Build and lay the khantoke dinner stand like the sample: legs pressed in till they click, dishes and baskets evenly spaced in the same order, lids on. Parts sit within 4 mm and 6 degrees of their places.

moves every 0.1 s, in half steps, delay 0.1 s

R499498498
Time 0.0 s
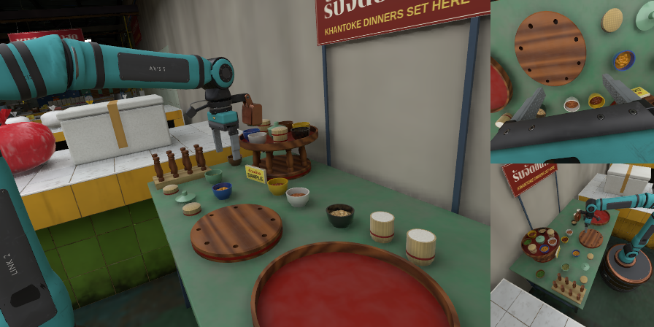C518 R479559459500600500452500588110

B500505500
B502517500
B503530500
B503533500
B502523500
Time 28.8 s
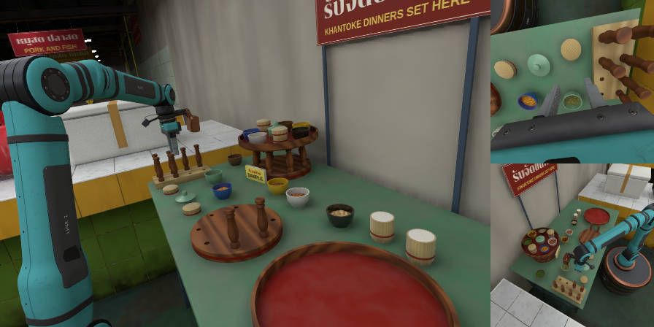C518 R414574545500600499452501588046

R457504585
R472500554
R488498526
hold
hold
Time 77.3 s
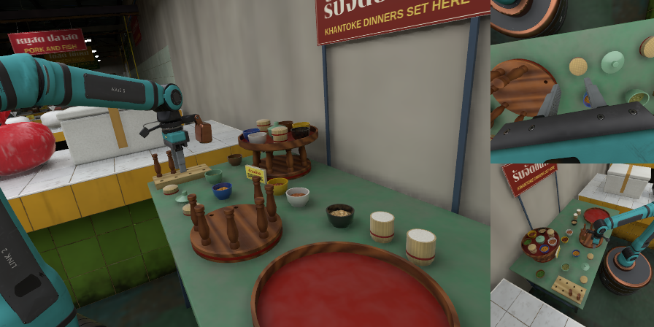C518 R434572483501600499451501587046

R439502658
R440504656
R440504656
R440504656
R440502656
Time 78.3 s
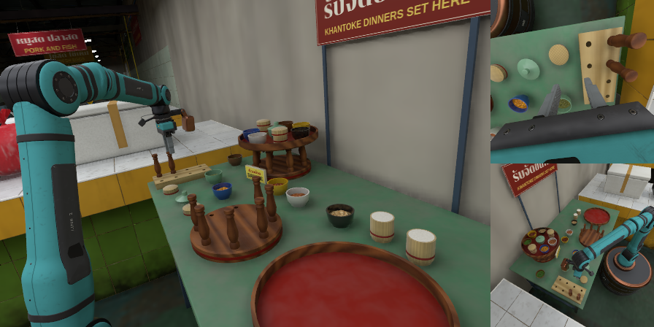C518 R408574554500600499451501587046

R455502615
R468500584
R480500551
R491498523
hold
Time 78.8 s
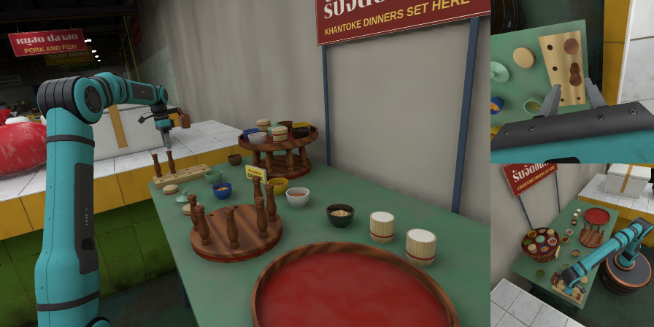C518 R400575574500600499451501587046

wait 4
R500496497
hold
R501496494
hold
hold
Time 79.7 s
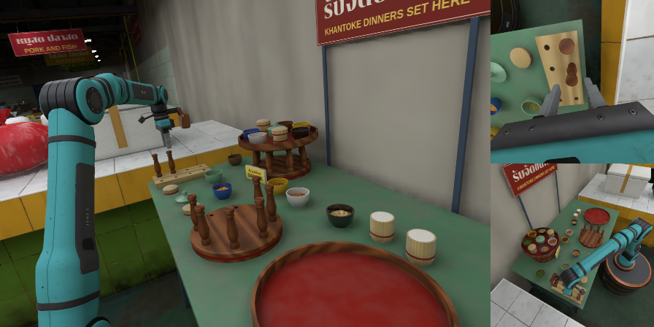C518 R400575575500600500451500587046

R499496498
hold
hold
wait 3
R500504497
R500514497
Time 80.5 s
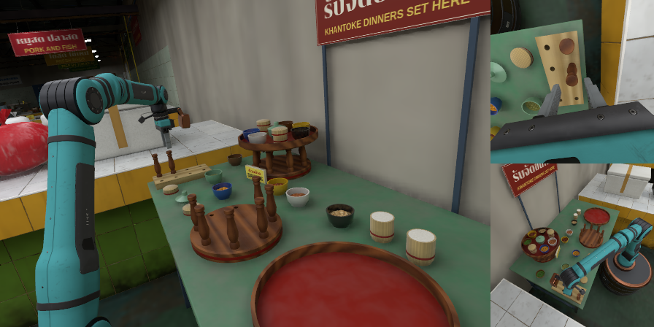C518 R400575575500600500451500587046

R502530496
R499540496
R499538496
R497528497
R500514497
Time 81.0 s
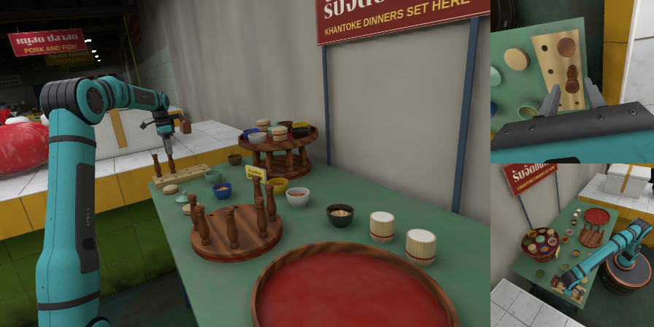C518 R400582575500600500451500587046

R500504497500500500460
R500498497500500500460
R499498498500500500460
R499496498500500500475
hold
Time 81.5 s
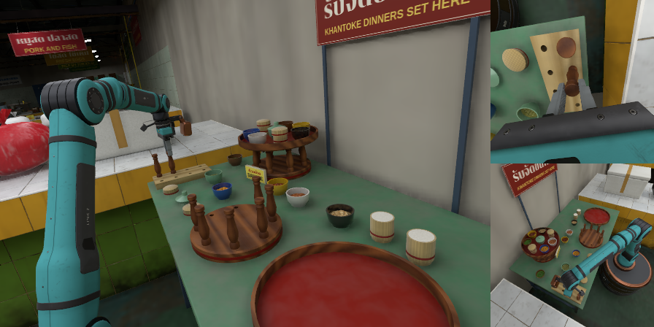C518 R400584575500600499451501587025

hold
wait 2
R500484497
R500466497
R500444497
R504430492
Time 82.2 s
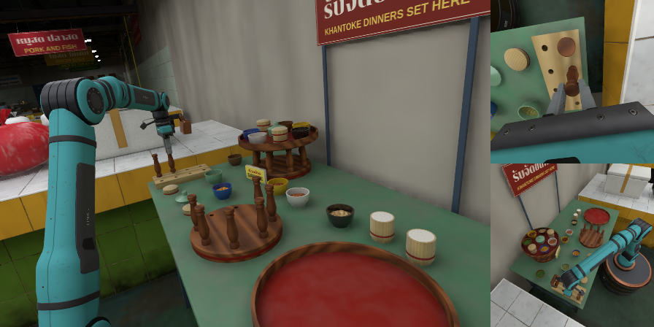C518 R400579575500600500451500587025

R517434470
R536444444
R558460413
R575470390
R587480376
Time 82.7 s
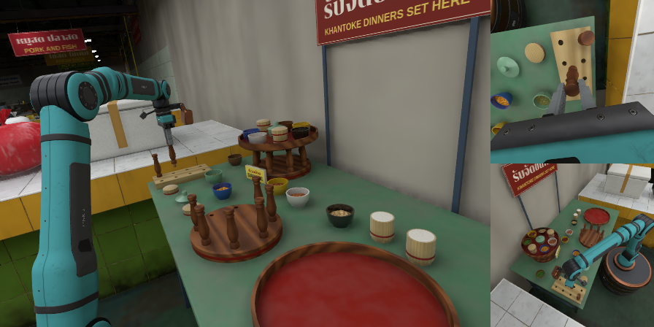C518 R410568562500600500451500587025

R590486371
R590492368
R590496368
R590500368
R592502369
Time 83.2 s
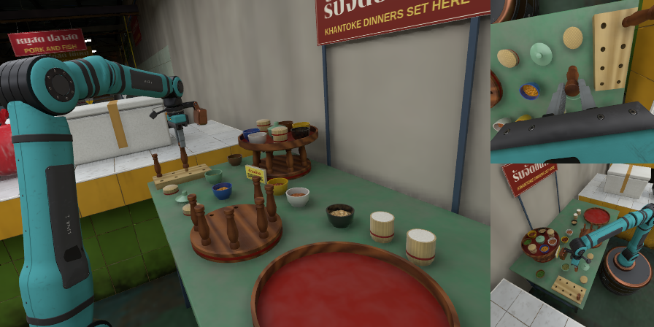C518 R430567533499600500451500587025

R592502369
R592502369
R590504368
R590504368
R593504368
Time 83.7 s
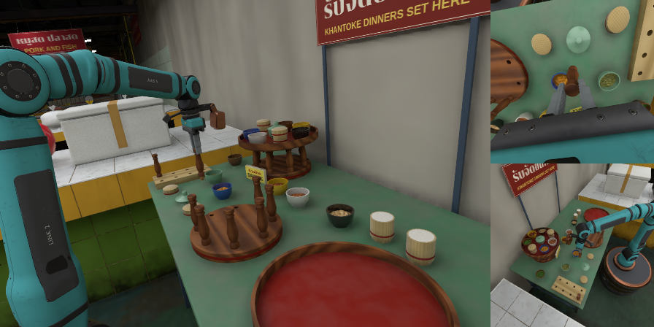C518 R450568504499600500451500587025

R593504368
R593504368
R590504371
R584504378
R574502392
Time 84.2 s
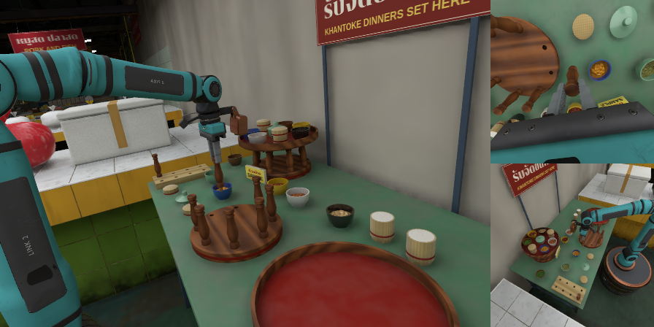C518 R471570476499600500451499587025

R556502420
R539500447
R519498473
hold
hold
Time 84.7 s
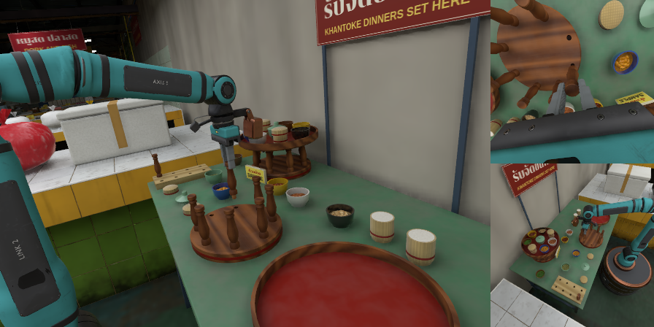C518 R479570464500600500451500587025

R499498498
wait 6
R499506498
R499518498503502500500
R499532498
R499540498
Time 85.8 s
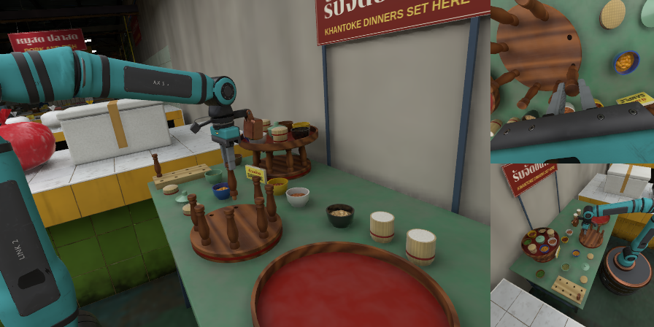C518 R479573464500600500452500588025

R497538500
R497532500
R499526498
R499524498
R499520498
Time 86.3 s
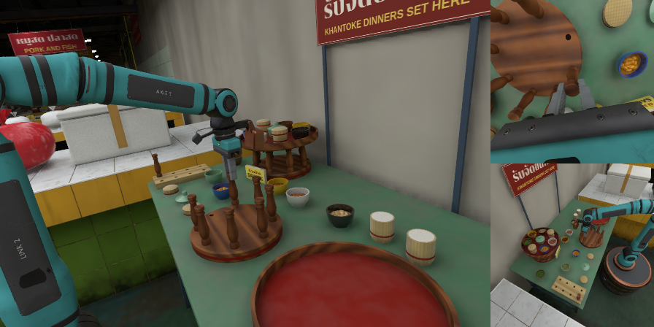C518 R479580464500600501452499588025

R499518498
hold
hold
R499498498
R499492498
hold
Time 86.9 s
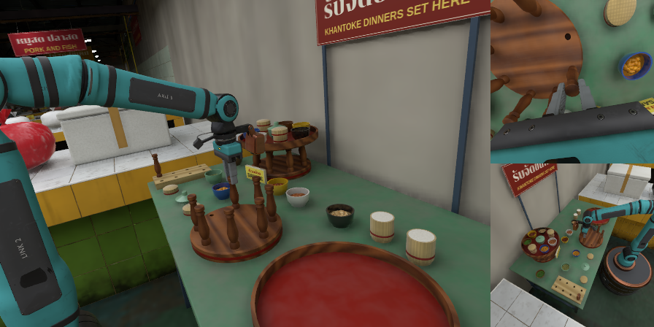C518 R479583464500600501452499588025

hold
hold
R499498498
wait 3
R499498498500500500516
hold
hold
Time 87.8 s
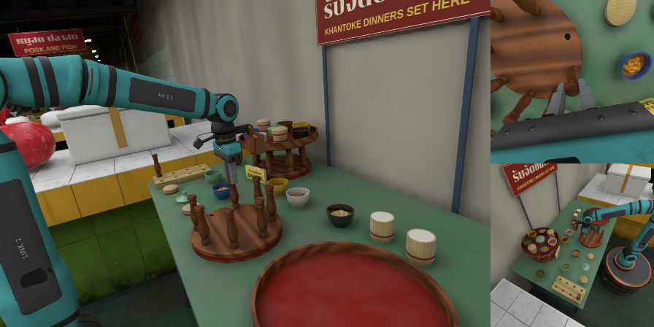C518 R479583465500600501452499588041

hold
R499492498500500500505
R500476497
R499458498
R494442502
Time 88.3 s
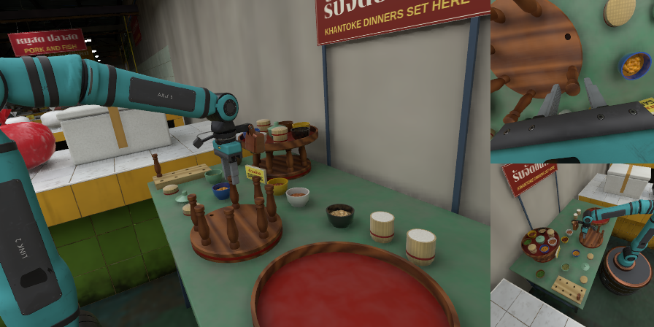C518 R479582465500600500452500588046

R483438517
R459448542
R435462569
R413476593
R401488609
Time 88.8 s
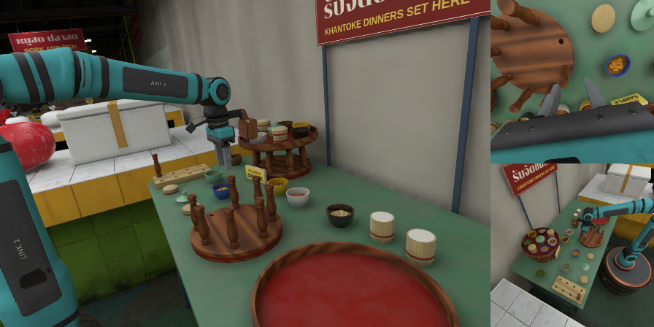C518 R471570473500600500452500588046

R394496617
R390502618
R390504618
R390506618
R393506618
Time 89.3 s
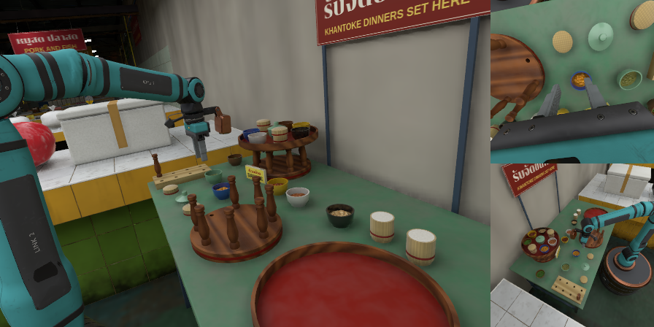C518 R448570499501600500452500588046

R393506618
R393506618
R390506618
R390506618
R391506616
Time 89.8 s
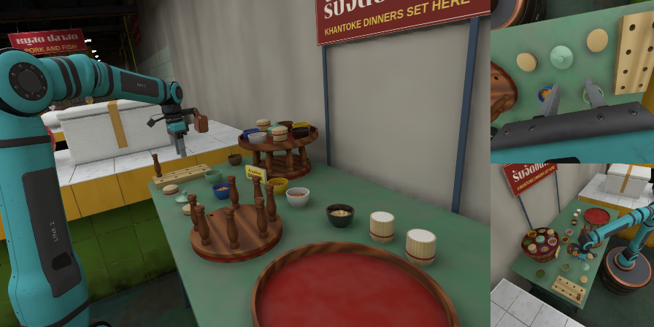C518 R424572526501600500452500588046

R393506618
R393506618
R393506618
R394506614
R402506605
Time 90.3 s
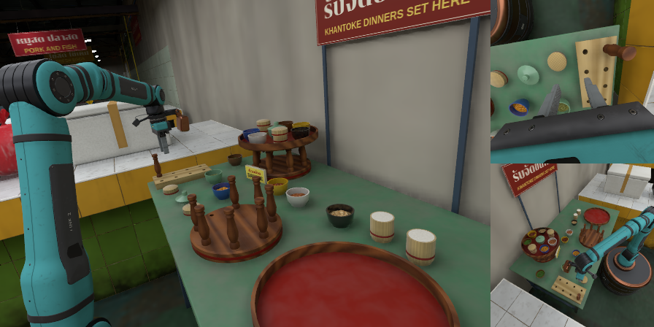C518 R402573549500600500452500588046

R417504587
R440502563
R464500538
R483500517
R494498505
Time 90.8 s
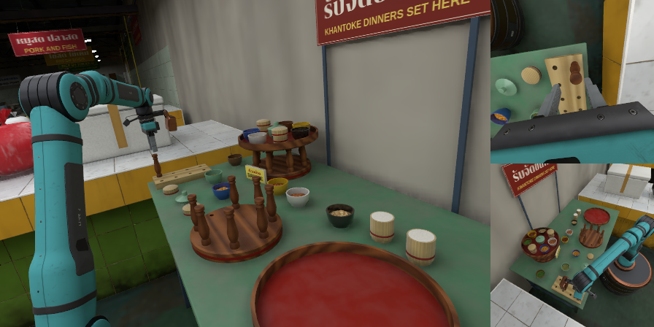C518 R386574568500600500452500588046

hold
hold
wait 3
R499504498
R499514498
R499530498499498498500
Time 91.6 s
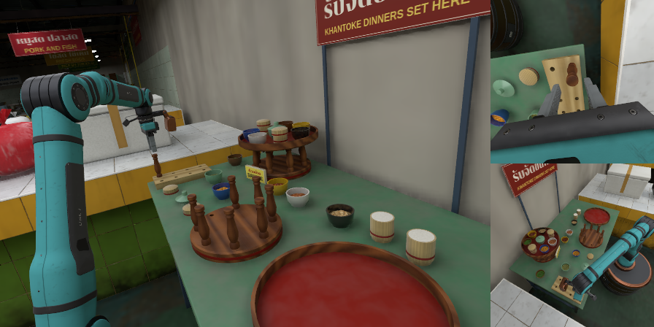C518 R385575569500600500452500588046

R500540497
R500538497
R500528497
R499514498
R499504498500500500460
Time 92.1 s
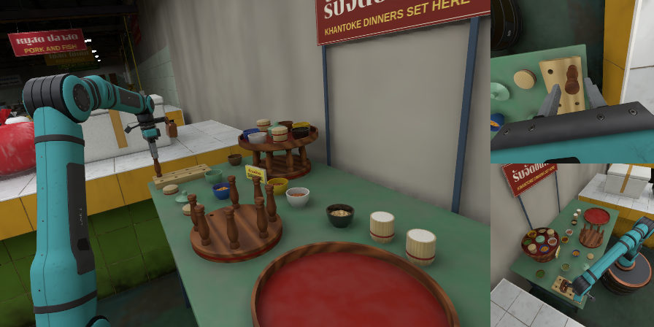C518 R385583569500600500451501587046

R499498498500500500460
R499496496501500502460
R499496496501500502475
hold
hold
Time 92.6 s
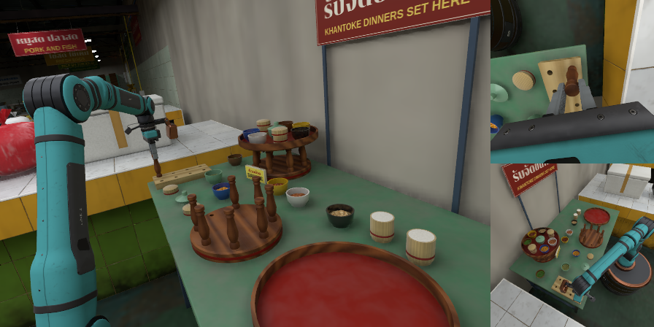C518 R385583569500600500451500587025

hold
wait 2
R499480498
R500462497
R502440496
R507428486
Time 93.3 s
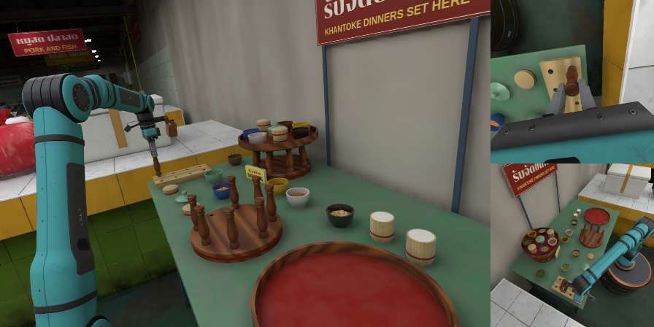C518 R385578569500600500451500587025

R524432460
R545444429
R568460394
R583474371
R591484359
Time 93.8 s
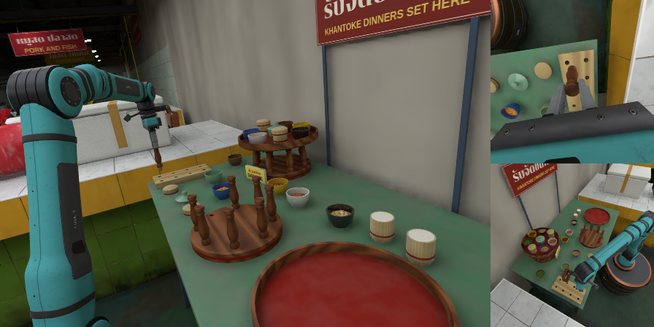C518 R396568552499600500451499587025

R591490356
R593496355
R593498355
R594500354
R594502357
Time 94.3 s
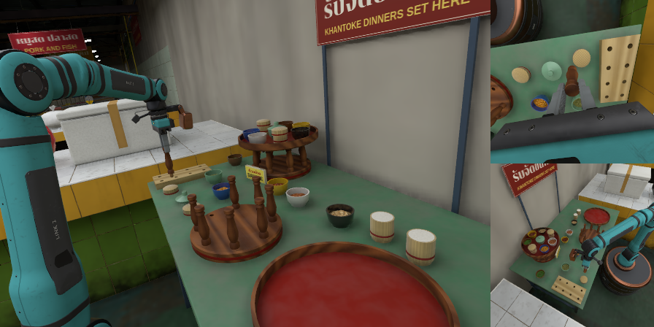C518 R415567524499600500451499587025

R594504357
R594506357
R594506354
R594504354
R594504354
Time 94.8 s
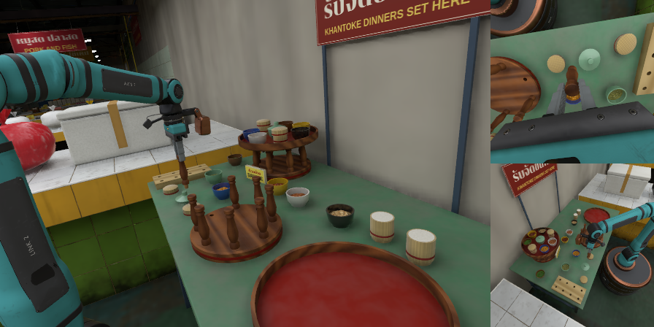C518 R438569489499600501451499587025

R593504355
R588506365
R578504378497500497500
R561502408
R541500437
